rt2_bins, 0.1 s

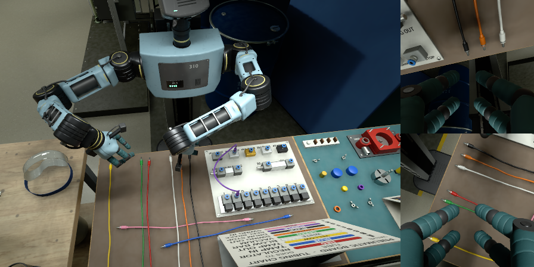R 416 -242 1084, -16 38 -91, 93 36 -1, 17, tips 18 -17 131, 19 17 131, -19 16 131, -19 -17 131. L 371 -29 1008, -44 16 -88, -32 -95 -1, 18, tips 19 17 131, 19 -17 131, -19 -17 131, -19 16 131. Base. Camera 852 -71 1786, -56 11 -82, 16 99 3

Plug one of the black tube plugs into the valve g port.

0 128 128 128 128 128 130 216 128 128 128 128 128 128 128 128 128 128 128 128 127 129 116 128 128 128 215 128 128 128 128 128 128 128 128 128 128 128 128 128 128 128
